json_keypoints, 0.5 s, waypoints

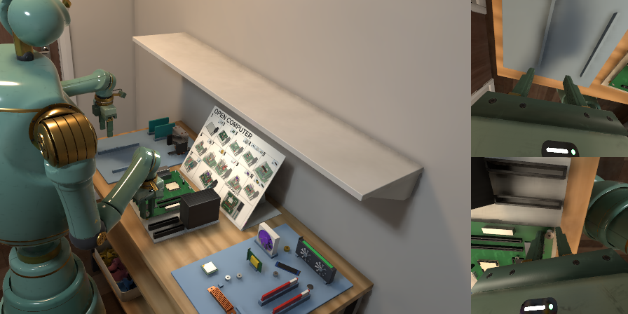R 330 -71 42, 1 -1 -100, -98 -19 -1, 24. L 384 360 131, 0 0 -100, 0 -100 0, 58. Base. Camera -188 -1030 964, 58 62 -53, 78 -62 11
{"right": {"points": [329.2, -70.2, 161.8, 351.7, -66.8, 41.9, 308.5, -75.3, 41.7]}, "left": {"points": [383.6, 359.9, 251.1, 383.5, 321.4, 131.0, 383.5, 399.2, 131.2]}, "base": [0.0, 0.0, 0.000]}

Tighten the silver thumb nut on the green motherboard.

{"right": {"points": [328.8, -70.5, 162.9, 341.9, -52.4, 43.0, 318.2, -89.6, 42.9]}, "left": {"points": [383.6, 359.8, 251.1, 383.5, 321.3, 131.0, 383.5, 399.1, 131.2]}, "base": [0.1, 0.2, 0.000]}
